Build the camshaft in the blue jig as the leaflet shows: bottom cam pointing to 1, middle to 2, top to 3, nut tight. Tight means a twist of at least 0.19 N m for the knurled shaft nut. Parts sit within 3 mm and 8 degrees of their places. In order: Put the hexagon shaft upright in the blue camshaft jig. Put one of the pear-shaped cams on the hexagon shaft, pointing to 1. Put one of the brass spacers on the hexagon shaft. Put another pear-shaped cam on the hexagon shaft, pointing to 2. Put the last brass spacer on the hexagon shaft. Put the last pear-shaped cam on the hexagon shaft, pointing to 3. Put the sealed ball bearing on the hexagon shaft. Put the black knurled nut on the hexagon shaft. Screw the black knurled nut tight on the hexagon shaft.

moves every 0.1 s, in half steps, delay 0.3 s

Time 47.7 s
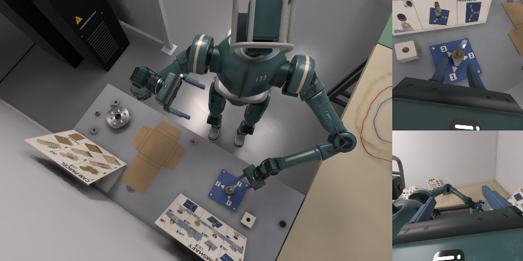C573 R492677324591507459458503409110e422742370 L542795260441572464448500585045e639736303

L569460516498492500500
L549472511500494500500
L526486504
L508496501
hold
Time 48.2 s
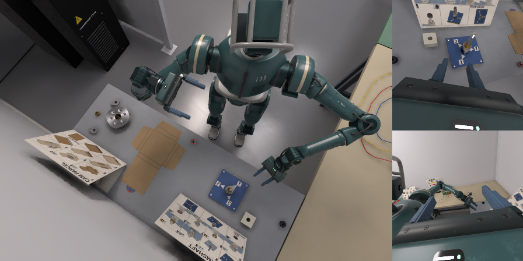C573 R492677325591507458458503409110e421742370 L563782266444571457439500579045e659726318

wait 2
B499498500
B499495500
B498493500
B498491500
B497489500
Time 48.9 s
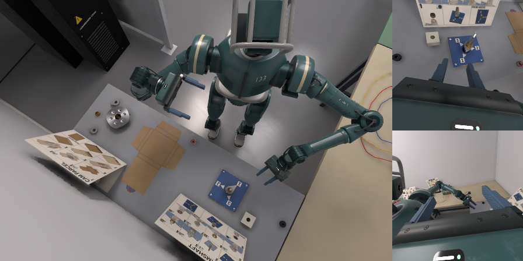C573 R492677324591507458458503409110e421742370 L565781266444571457439500579045e661725321

B496487500
B495485500
B495483499
B495480499
B495478500
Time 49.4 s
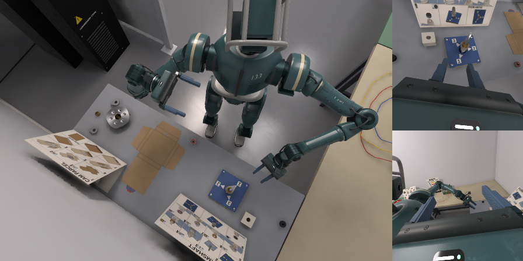C573 R487677327591507458458503409110e417742373 L560781269444571457439500579045e656725324

B494477500
B493475500
B492473500
B492472500
B492470499
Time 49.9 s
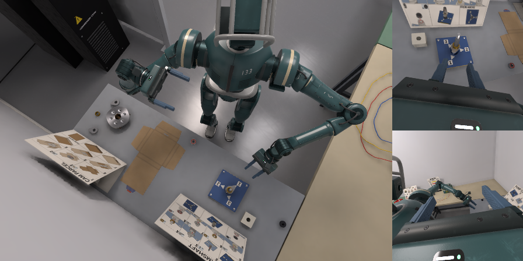C573 R477677333591507458458503409110e407742379 L550781275444571457439500579045e646725330

B492468499
B491467500
B490466500
B490465500
B490464499
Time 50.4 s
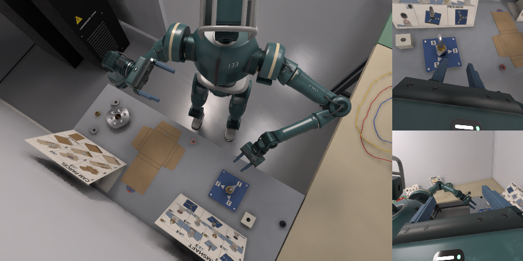C573 R464677342591507458458503409110e393742387 L536781284444571457439500579045e632725338

B490462499
B490462499
B490461500
B489461500
B489460500
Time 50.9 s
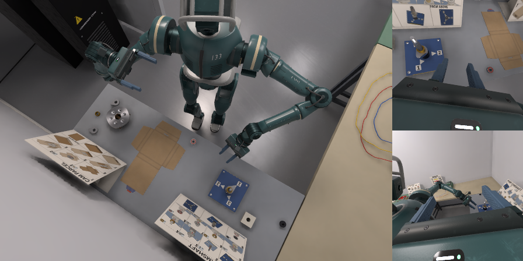C573 R446677353590507458458503409110e376742398 L519781294444571457439500579045e615725349

B489460499
B489459499
B489459500
B489460500
B489460499
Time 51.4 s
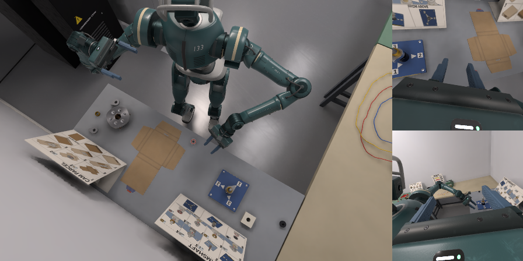C573 R427677365590507458458503409110e357742410 L499781306444571457439500579045e596725360

B489460499
B489461500
B489461500
B490462499
B490463499
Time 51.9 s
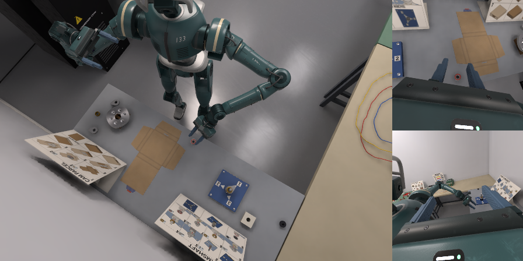C573 R408677377590507458457503410110e337742422 L480781318444571457439500579045e576725372

B490463500
B490464500
B490466500
B491468499
B492469499
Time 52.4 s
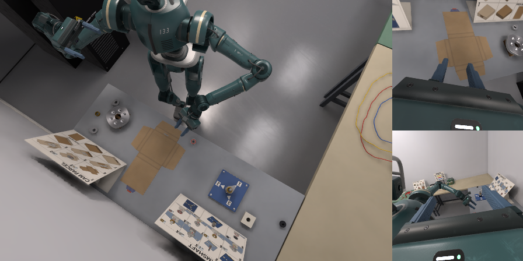C573 R389677388590507458457503410110e319742434 L461781329444571457439500580045e558725383

B492469500
B492471500
B492473500
B493475500
B494477500
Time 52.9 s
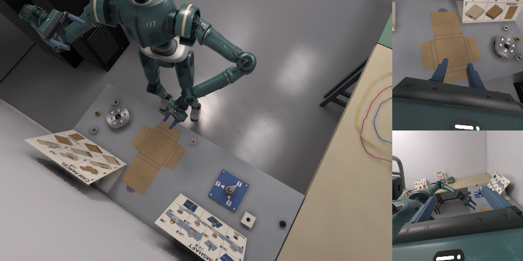C573 R374677398590507457457503410110e303742444 L445781339444571457439500580045e542725393

B495479499
B495481499
B495482500
B495484500
B496487500
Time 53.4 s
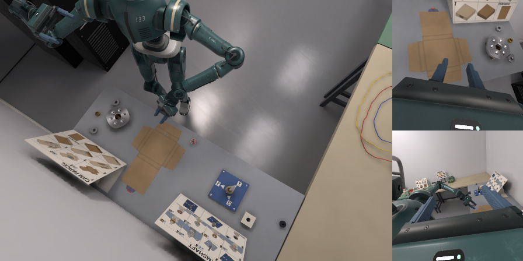C573 R362677405590507457457503410110e292742451 L434781346444571457440500580045e531725400

B497489500
B498491500
B498494500
B499496500
hold
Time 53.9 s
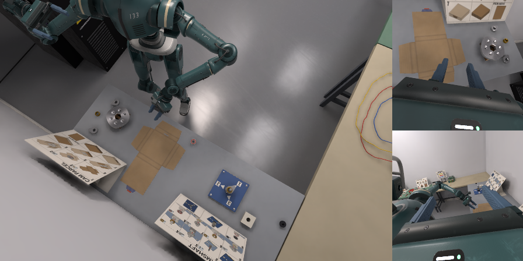C573 R355677410590507457457503410110e284742456 L426781351444571457440500580045e523725404

hold
R495532484502500506460 L530502498500494500500
R490564473505502514460 L564504497500486500500
R487588463509502517460 L588506495500478500500
R483600455510502521465 L598506496500474500500
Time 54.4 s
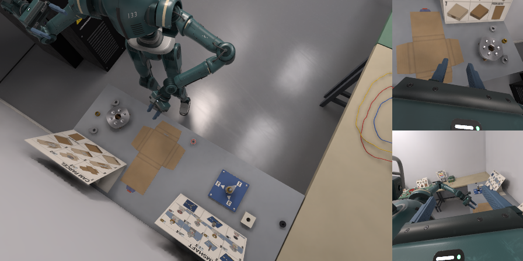C573 R353677411590507457457503410110e283742457 L425781352444571457440500580045e522725405

R478608452512502523500 L606504496500472500500
R476606452512502523500 L608504496500470500500
R474604452512502525500 L606502498500468500500
R472606452512502525500 L608502500500466500500
R470606454512502523500 L608502502500466500500
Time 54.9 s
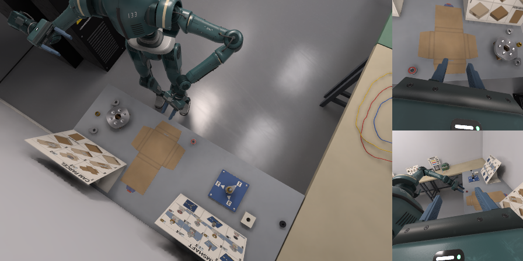C573 R349701400587525457455502411075e284749462 L448782351454571447425500566045e532721422

R470604454510504523500 L608502502500468498500e513484561
R470602452510504523500 L608498502500468498500e509486560
R468600452512502521500 L607496504500470500500e507488560
R466600452512502521500 L603498508502472500500e504484556
R466600452510504519500 L597496509500476500500e499484544
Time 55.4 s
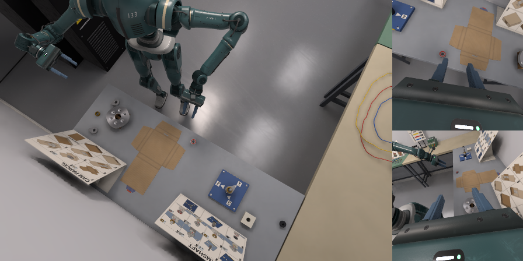C573 R341729388578547459453502412067e285753465 L477783351472571435408500540045e537714440

R466600452510504519500 L577496508500482500500
R464600453509502517500 L553494506500488500500
R464598451507502515500 L526498504500494500500
R464598451507502515500
R466598452507502515500
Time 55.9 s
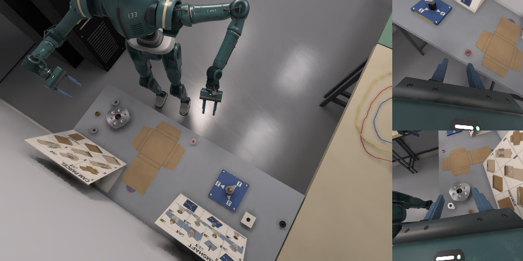C573 R332757375567565464451501413067e287755461 L503782353488571430401500517045e538710453

R466598452507502513500
R468596450505504512500
R470594450505504512500
R476596454505502510500
R484590455503502508500
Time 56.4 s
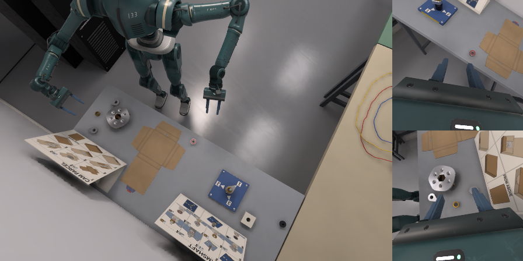C573 R323784361557576468451501413067e293758452 L507781354490571430401500514045e537709455

R495572464502502506500
R504550476500502504500
R505524488
R502508496500502502500 L500498500
hold
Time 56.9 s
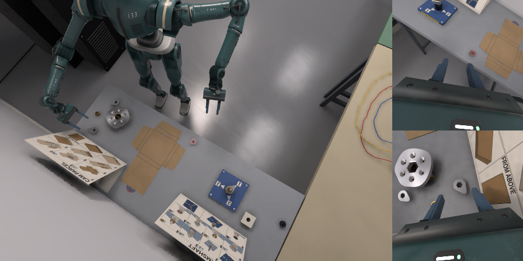C573 R318808350551581471449501414067e303758439 L507781354490571430401500514045e537709455

hold
hold
hold
hold
R517522493500498500500
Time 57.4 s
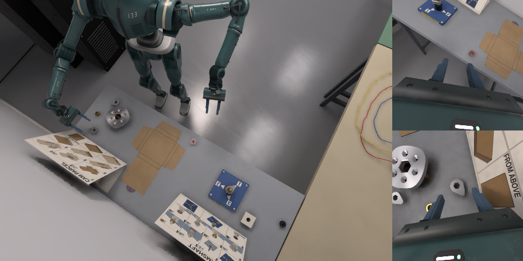C573 R318811348549582471449500414067e305758437 L507781354490571430401500514045e537709455

R533542485
R535546483500498500500
R525538488
R519530490 L500500500
R515524491
R510514493
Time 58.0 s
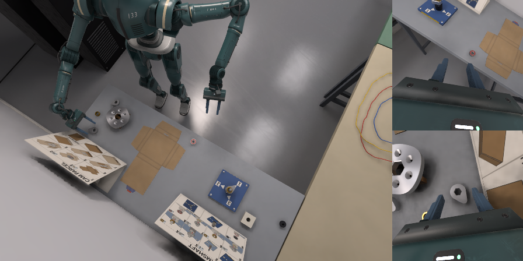C573 R324819345550582472450500413067e310759434 L507781354490571430401500514045e537709455

hold
hold
hold
R500502500500500500460
R500500500500500500460
R500500500500500500460
